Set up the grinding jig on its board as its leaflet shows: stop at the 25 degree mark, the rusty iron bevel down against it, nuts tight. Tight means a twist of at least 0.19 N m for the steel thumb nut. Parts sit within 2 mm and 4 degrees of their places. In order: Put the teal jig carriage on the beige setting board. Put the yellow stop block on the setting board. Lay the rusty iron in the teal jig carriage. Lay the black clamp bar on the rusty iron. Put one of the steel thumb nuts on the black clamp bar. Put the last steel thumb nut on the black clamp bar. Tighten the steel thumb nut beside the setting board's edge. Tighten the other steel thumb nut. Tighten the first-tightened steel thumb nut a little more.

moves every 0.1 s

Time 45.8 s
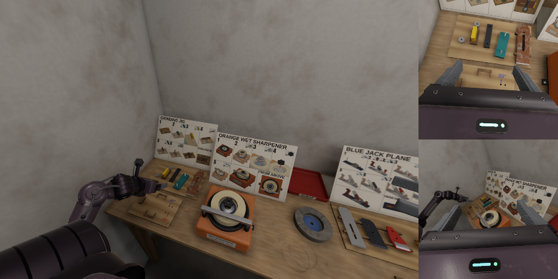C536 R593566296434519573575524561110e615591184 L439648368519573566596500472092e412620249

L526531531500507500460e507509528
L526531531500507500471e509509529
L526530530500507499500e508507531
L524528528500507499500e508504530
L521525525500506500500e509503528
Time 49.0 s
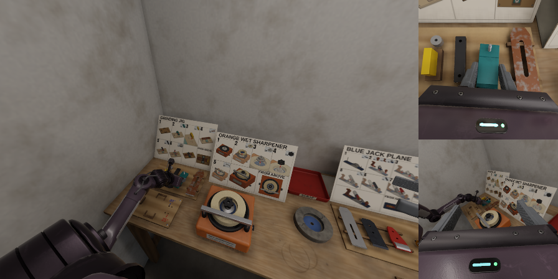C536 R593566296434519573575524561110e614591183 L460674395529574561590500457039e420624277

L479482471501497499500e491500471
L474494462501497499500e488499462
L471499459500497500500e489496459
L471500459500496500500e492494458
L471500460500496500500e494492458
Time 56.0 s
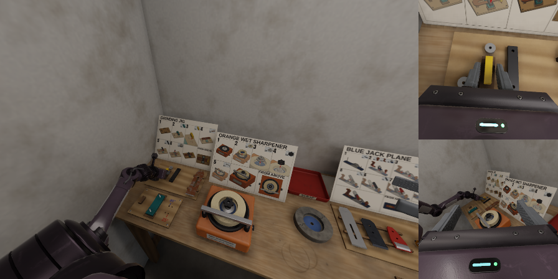C536 R593566296434519573575524561110e615591184 L435677410523571567595500467030e417618288

hold
hold
hold
hold
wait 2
L500498499
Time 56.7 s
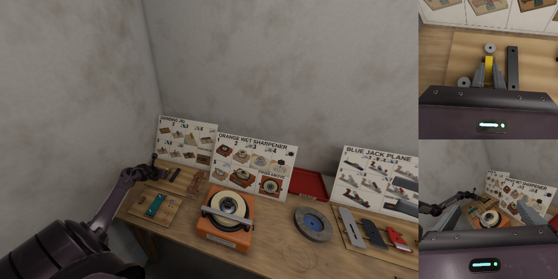C536 R593566296434519573575524561110e615591184 L435677410523571566594500467013e417618288

L500492499
L500485499
L500476497
L502471492
L507478476e496506479
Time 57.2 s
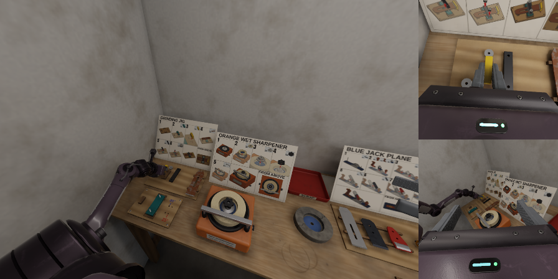C536 R593566296434519573575524561110e615591183 L435667409523571567594500467013e415617286

L512489460e499511464
L515496452
L515498451
L515500452500500499500
L516501452e504503455
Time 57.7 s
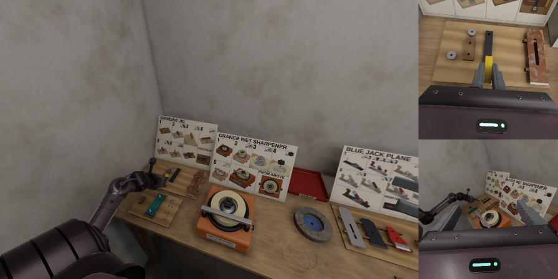C536 R593566296434519573575524562110e615591184 L443664385523571567595500467013e413621263

L515501452e506501454
L515500452e506496454
L515500452e506492454
L514502454e507490456
L510511466
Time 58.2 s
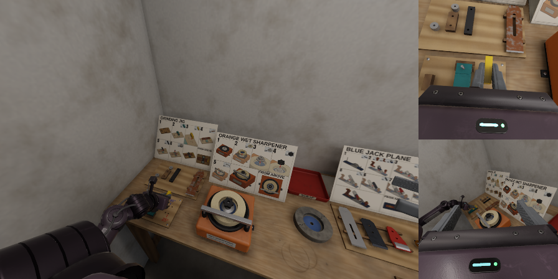C536 R593566296434519573575524562110e615591184 L451665359523571567595500467013e416618237

L506521479
L503523490
L500517497
L499509500
hold
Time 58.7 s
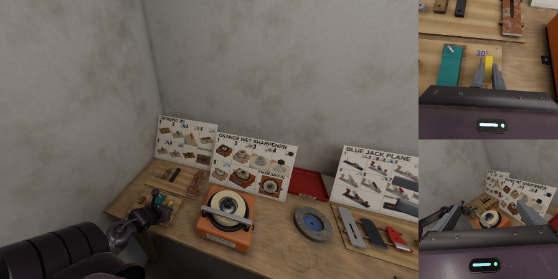C536 R593566296434519573575524561110e615591184 L453674353523571567594500467013e418617232

hold
hold
hold
L499502499
L499504500
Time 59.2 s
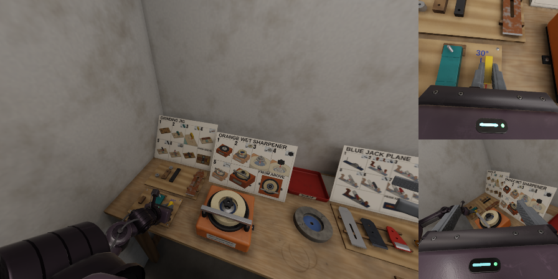C536 R593566296434519573575524561110e615591184 L453675353523571566594500467013e418617232

L499505500
L499505499
L499505499
L499505499
L500505499
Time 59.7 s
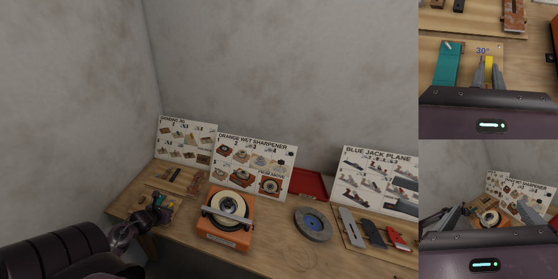C536 R593566296434519573575524561110e615591184 L453678353523571567595500467013e419618232

hold
hold
L500500499500500500514
L500500499500500500510
hold
hold
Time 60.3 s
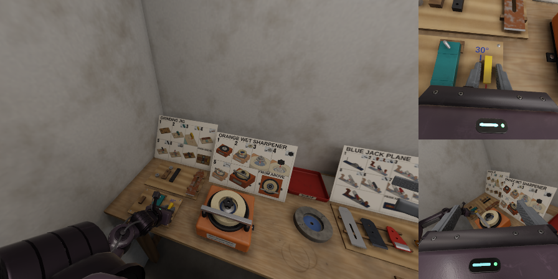C536 R593566296434519573575524561110e615591184 L453678353523571567595500467027e419618232

hold
L498500500
hold
hold
L500498499500500500540
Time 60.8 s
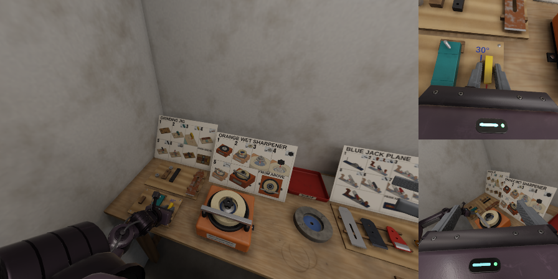C536 R593566296434519573575524561110e615591184 L453678353523571567595500467023e419618232

L500490499500500500540e502500499
L500482501500500500540e501500500
L506477510500499500540
L515476520500500500531
L524483530499500500500
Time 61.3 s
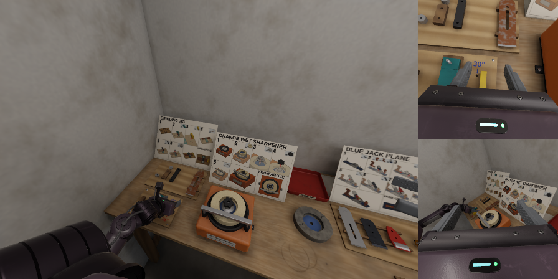C536 R593566296434519573575524561110e615591185 L458668360523571567595500468063e419620237

L529492537e511520543
L531496540499500500500e516519545
L531496538e517515546
L528495535499500500500e516510543
L524496530e515507538
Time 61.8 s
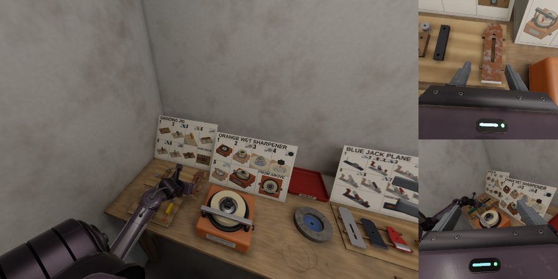C536 R593566296434519573575524561110e614591184 L475666380522573565595500468066e426628260

L518497522e512504528
L512498514e509502519
L505498507500500500500
hold
hold
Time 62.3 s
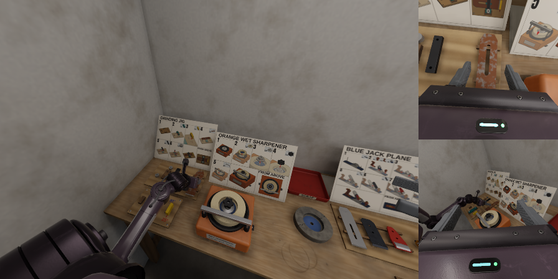C536 R593566296434519573575524561110e614591184 L479665386522573565595500468066e430629268

hold
L501504504e495497509
L503510510e492495517
L504515516
L505519520
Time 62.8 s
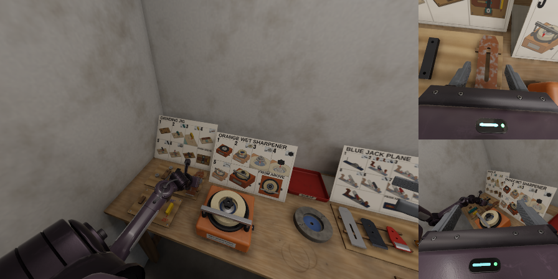C536 R593566296434519573575524561110e614591184 L481671391522573565595500468066e429628274

L506519519
L505517517
L504514512
L502510507
L500505502e499498507
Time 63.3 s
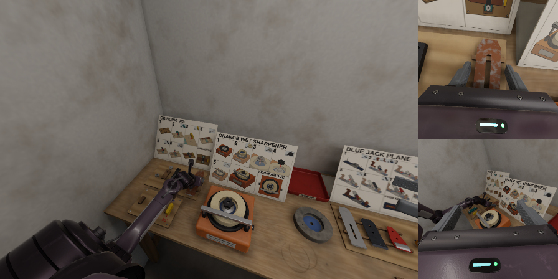C536 R593566296434519573575524561110e614591184 L483679398522573565595500468066e432627282

L499501500
hold
hold
L500499499500500500460
L500499499500500500460
L499499499500500500460
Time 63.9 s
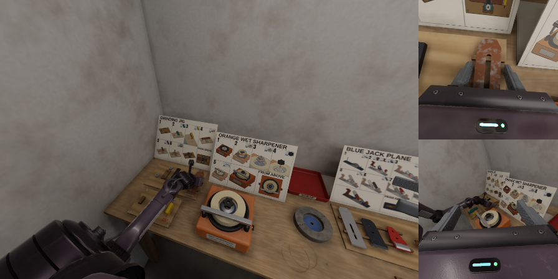C536 R593566296434519573575524561110e614591184 L484679398522573565595500468054e431627283

L499499500500500500460
L499499500500500500460
L499499499500500500490
L499498499500500500490
L499490499500500500490
L498481499
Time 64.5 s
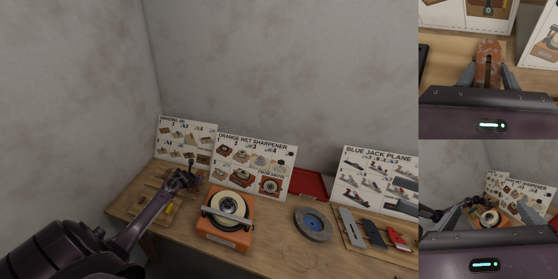C536 R593566296434519573575524561110e614591183 L483676398522573565595500468050e431627283

L493477496500495500500
L486477492500490500500
L480485489500486500500e496502487
L476494487500484500500
L476500486500483500500
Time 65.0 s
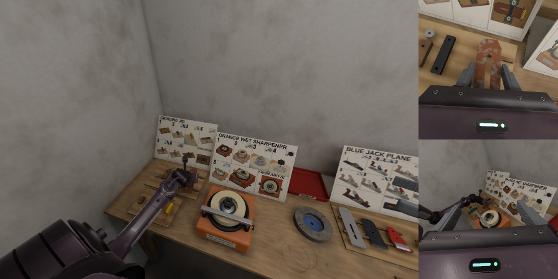C536 R593566296434519573575524562110e614591184 L474669394507573568600500490050e428627277

L475500487500482500500
L475500486500482500500
L474499485500482500500e489495498
L475499485500482500500e490495501
L475499485500482501500e489494505
